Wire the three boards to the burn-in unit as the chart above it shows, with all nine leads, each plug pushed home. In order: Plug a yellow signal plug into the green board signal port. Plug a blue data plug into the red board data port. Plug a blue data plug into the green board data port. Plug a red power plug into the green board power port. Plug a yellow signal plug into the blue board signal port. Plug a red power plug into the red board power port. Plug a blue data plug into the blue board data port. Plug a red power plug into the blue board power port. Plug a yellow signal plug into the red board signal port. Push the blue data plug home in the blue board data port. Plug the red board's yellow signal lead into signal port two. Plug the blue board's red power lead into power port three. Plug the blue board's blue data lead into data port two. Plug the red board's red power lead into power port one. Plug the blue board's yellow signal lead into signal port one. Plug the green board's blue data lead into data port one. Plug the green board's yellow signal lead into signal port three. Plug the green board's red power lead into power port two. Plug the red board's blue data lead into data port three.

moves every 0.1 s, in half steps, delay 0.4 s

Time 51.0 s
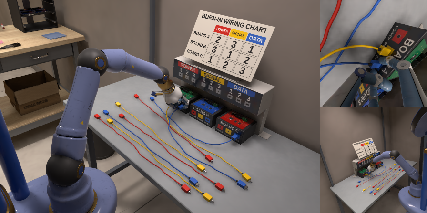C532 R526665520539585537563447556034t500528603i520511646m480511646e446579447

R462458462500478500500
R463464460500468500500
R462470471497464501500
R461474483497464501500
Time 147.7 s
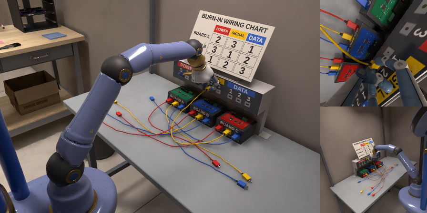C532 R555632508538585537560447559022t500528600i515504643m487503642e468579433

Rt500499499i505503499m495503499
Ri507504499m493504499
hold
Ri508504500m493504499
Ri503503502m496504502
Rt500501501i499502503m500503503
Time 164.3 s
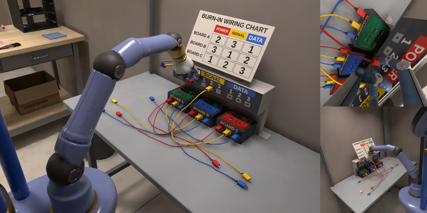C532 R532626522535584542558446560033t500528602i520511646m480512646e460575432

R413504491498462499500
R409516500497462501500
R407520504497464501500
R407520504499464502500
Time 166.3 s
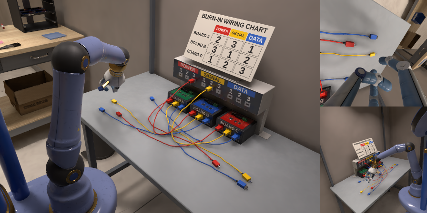C532 R444644517472585545456447573033t500528602i520511646m480512646e441564414

R485524500500490500500
R491516501500494500500
R496508500
R499502502500498500500
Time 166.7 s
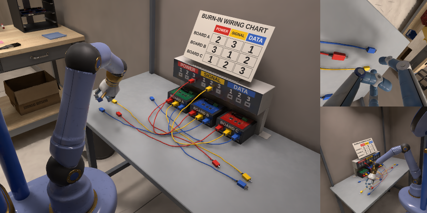C532 R435657518464585539443447563033t500528602i520511646m480512646e447567422

R500500500
hold
hold
hold
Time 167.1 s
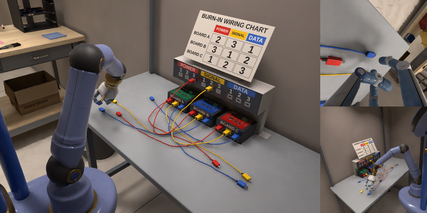C532 R434660518462585537440447560033t500528602i520511646m480512646e449568424

R501508498
R501518498
R501532498
R501542498
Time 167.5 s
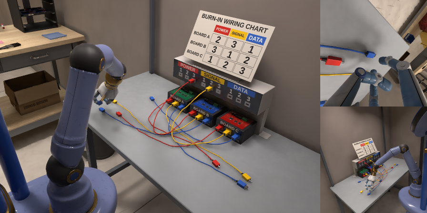C532 R434660518462585537440447560033t500528602i520511646m480512646e449568424

R501540498
R501530498
R500518500
R500512500
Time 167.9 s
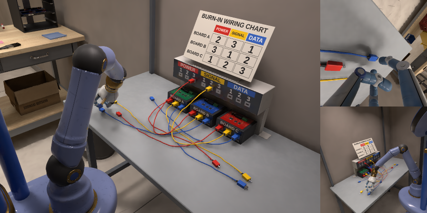C532 R434665518462585537440447560033t500528602i520511646m480512646e451569426

hold
hold
hold
hold
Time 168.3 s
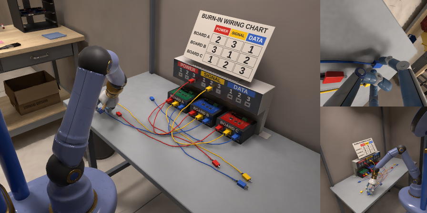C532 R434671518462585537440447560033t500528602i520511646m480512646e453571429

Ri493496501m507496501
Ri486492493m513492494
Ri486492493m514492493
Ri486492492m514492492
Ri484496491m516496491
Ri483498491m517498491
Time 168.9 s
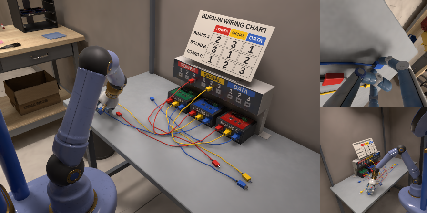C532 R434671518462585537440447560032t500528602i519511647m481511647e454571429

Ri484499492m517500492
Rt500500499
hold
hold
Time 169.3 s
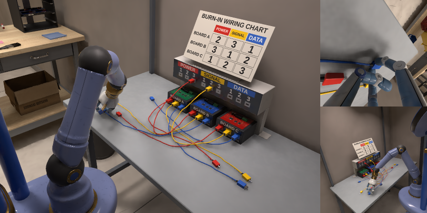C532 R434671518462585537440447560022t500528602i514503644m485504644e454571429

R503490499
R503480493
R505472467497498497500
R509466439495498496500
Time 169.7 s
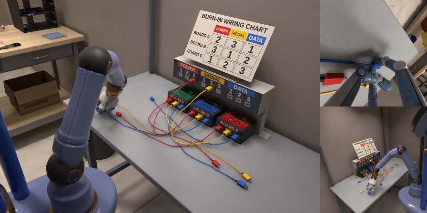C532 R434671518462585537440447560023t500528601i514504644m486505644e454571429

R513468414493500495500
R516476398492502492500
R520478393492504492500
R528476394493506495500
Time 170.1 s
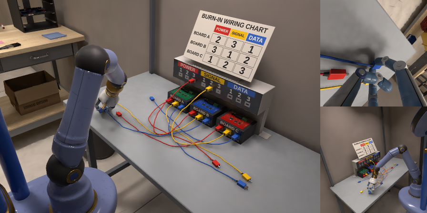C532 R435667513463586536439449560022t500528601i514504644m486505644e449567422

R541474400493510497500
R552472405494516498500
R562470411496522498500
R570468419496524498500
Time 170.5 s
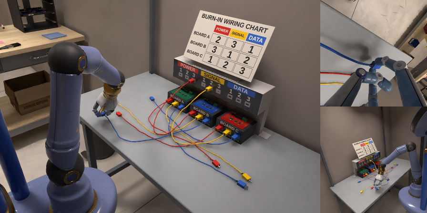C532 R439662492468589534438454564023t500528601i514504644m486505644e433561405

R577468422496526498500
R580468426497528501500
R584468432499530502500
R588468442500532500500
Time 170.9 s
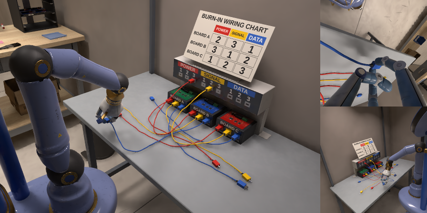C532 R449656475473590536445456571023t500528601i514504644m486505644e421561397

R597468452501534498500
R601468463501534498500
R604468475501534498500
R606468487503534499500
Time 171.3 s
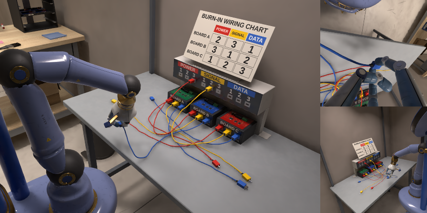C532 R466650460481590540461455581022t500528601i514504644m486505644e415562394

R606470498503534497500
R610470504505536498500
R610470508505536498500
R609472510505536498500
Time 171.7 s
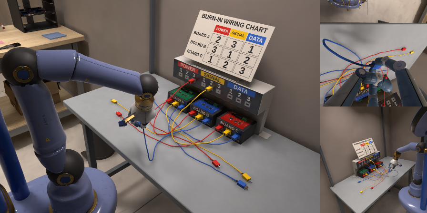C532 R487643452491589545482454587023t500528601i514504644m486505644e420561396

R607472509506536496500
R607470509506536496500
R608470512506534496500
R607472514506534496500
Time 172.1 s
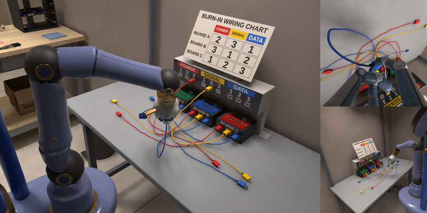C532 R510636452503588548504452588022t500528601i514504644m486505644e433561399

R603480518506534496500
R596486526506534496500
R586496537505532498500
R577502544505530498500
